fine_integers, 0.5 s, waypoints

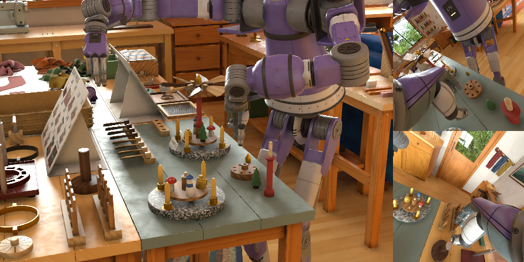R 598 -255 328, 0 0 -100, 71 70 1, 27, tips 15 26 125, 23 68 125, 6 68 125, -10 40 66. L 364 73 160, 0 -1 -100, 76 65 0, 45, tips 15 -17 124, 24 -77 125, 6 -77 125, -10 -40 66. Base. Camera 1581 1000 701, -70 -63 -32, -67 75 -2
59754,-25523,32789,12101,28970,75,2691,1500,2602,12457,2329,6783,12537,644,6802,12493,-1003,3993,6581,36444,7251,15983,13087,28506,-85,4549,1503,-1652,12408,2399,-7694,12544,601,-7708,12507,-991,-4039,6580,0,0,0

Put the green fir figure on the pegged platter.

59774,-25515,32778,12102,28973,74,2719,1510,2558,12459,2326,6836,12532,646,6807,12490,-1007,4029,6514,33605,10836,6814,18569,25338,-40,4541,1509,-1725,12409,2399,-7697,12541,599,-7640,12503,-993,-4038,6530,3,0,0
